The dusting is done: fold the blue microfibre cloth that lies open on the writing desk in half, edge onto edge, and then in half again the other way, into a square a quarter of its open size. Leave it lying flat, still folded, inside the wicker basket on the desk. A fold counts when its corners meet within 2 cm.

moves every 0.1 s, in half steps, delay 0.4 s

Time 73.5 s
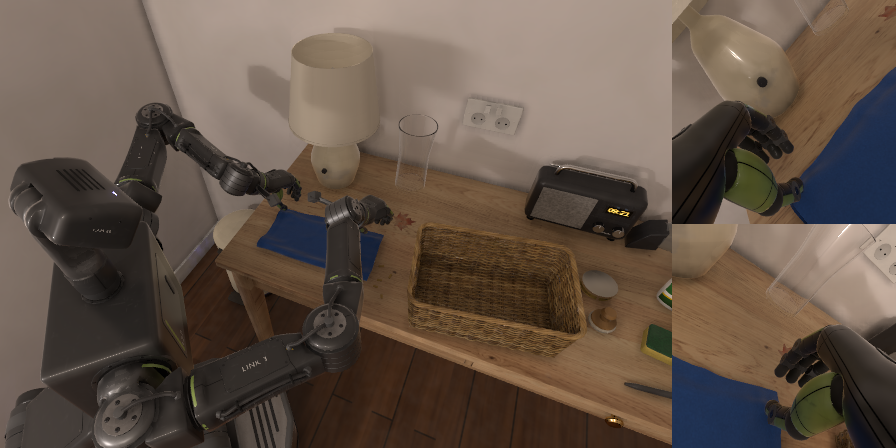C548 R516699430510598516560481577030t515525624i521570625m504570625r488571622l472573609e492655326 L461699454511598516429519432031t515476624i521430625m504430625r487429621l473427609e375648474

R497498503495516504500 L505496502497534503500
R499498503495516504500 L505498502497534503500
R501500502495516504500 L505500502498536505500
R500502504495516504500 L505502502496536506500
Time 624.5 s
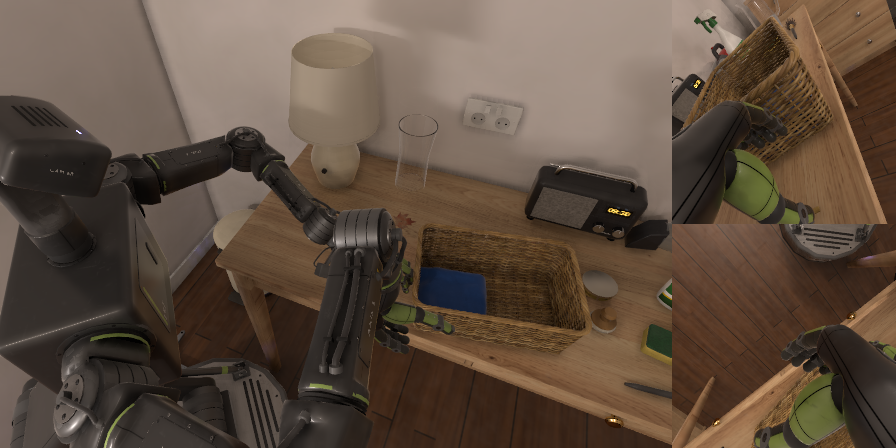C548 R527644319579559482443581514079t514500624i521594626m504594625r487595622l473594607e484604258 L521699380526596494406526522081t515501625i521406626m504405625r487406622l472405607e438649449

L449434523501496502500t500503499i500496499m500498500r500496500l500498499e469458533
L454430525501496502500e469460529
L457430526501496502500e468458527
L456432528499494503500i500498499e467458525
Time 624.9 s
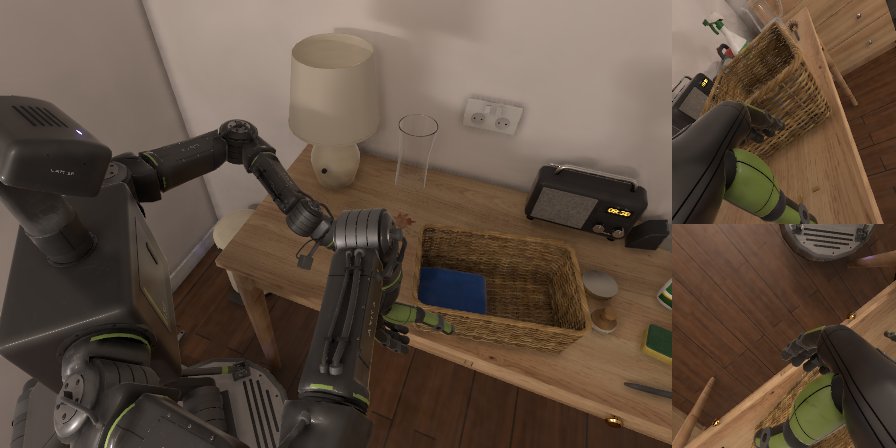C548 R527644319579559482443581514079t514500624i521594626m504594625r487595622l473594607e484604258 L511692383526596494406527521096t515510624i521399626m504395625r487396622l472397603e431643456

L456434530499492503500
L461438530501494502500
L468448527501494502500
L476460519
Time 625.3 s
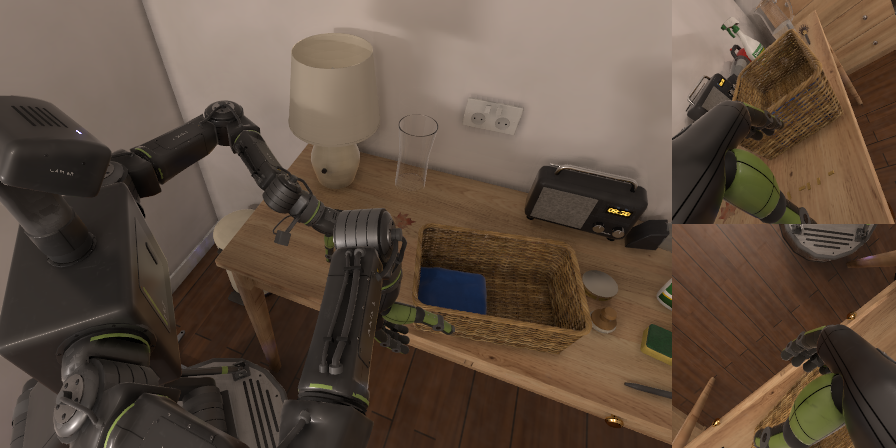C548 R527644319579559482443581514079t514500624i521594626m504594625r487595622l473594607e484604258 L501676389526596495405526517096t515513623i521396625m504394625r487393622l472396602e424635463

L484474514501498502500
L492486506
L496494502
hold
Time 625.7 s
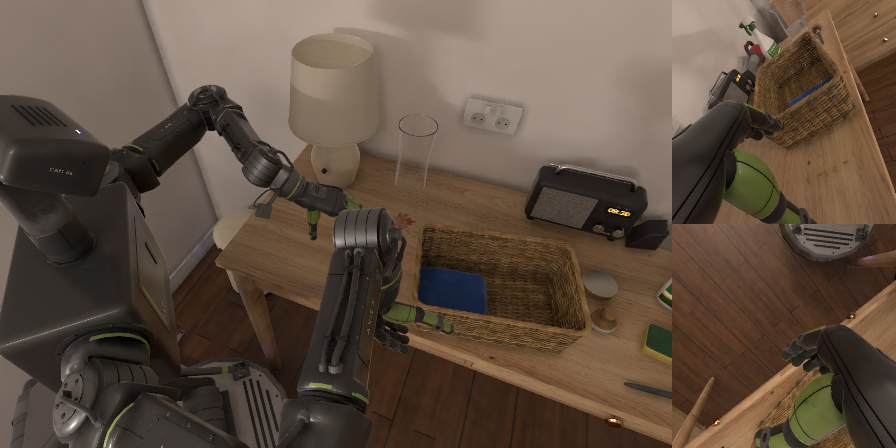C548 R527644319579559482443581514079t514500624i521594626m504594625r487595622l473594607e484604258 L494665395525597496404525513096t515513623i521398625m504394625r487393622l472396602e417629466

hold
hold
hold
hold
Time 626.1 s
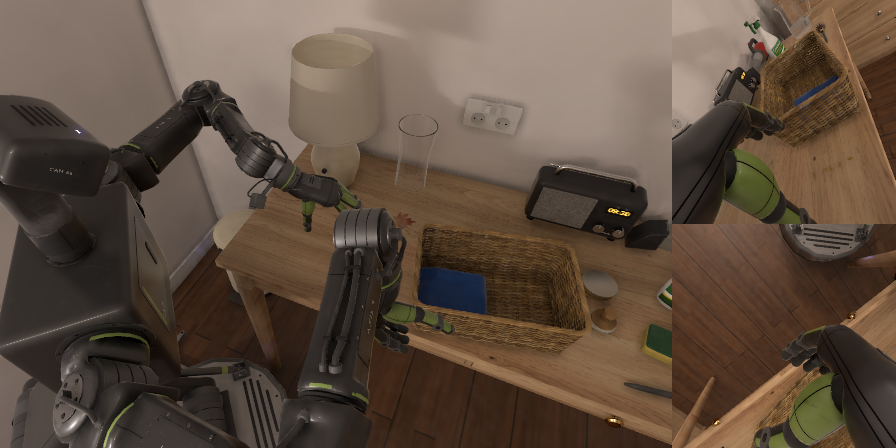C548 R527644319579559482443581514079t514500624i521594626m504594625r487595622l473594607e484604258 L493663396525597497404525513096t515513623i521398625m504394625r487393622l472396602e416628467

hold
hold
hold
hold
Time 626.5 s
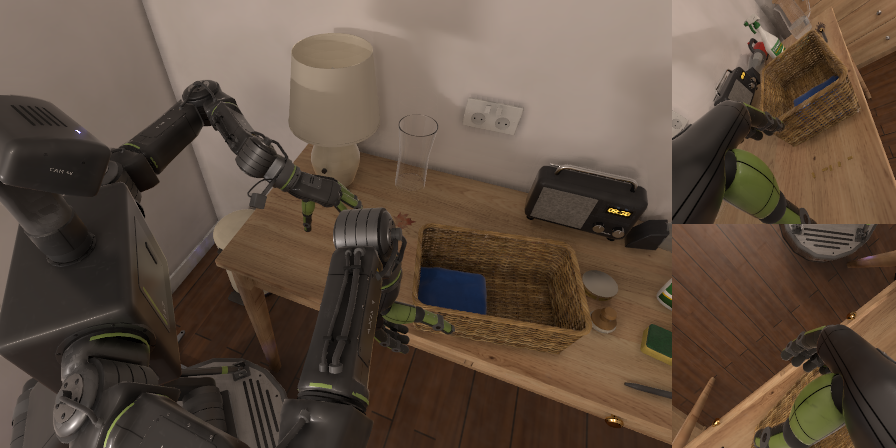C548 R527644319579559482443581514079t514500624i521594626m504594625r487595622l473594607e484604258 L493663396525597497404525513096t515513623i521398625m504394625r487393622l472396602e416628467

hold
hold
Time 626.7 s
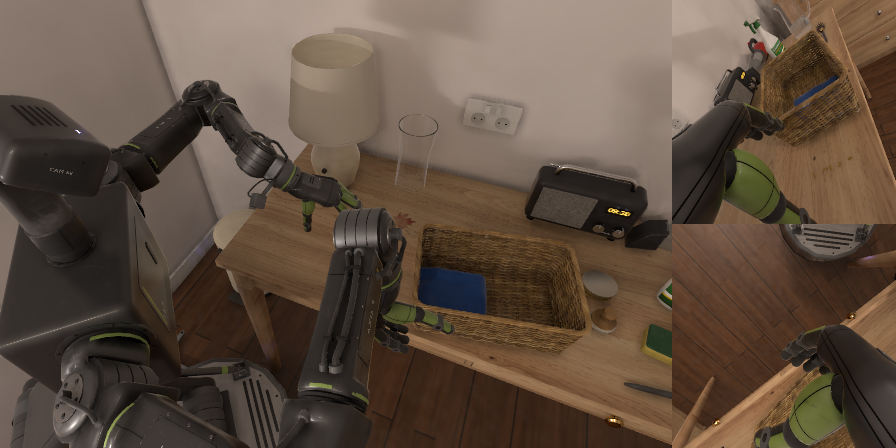C548 R527644319579559482443581514079t514500624i521594626m504594625r487595622l473594607e484604258 L493663396525597497404525513096t515513623i521398625m504394625r487393622l472396602e416628467

hold
hold
hold
hold
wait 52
done
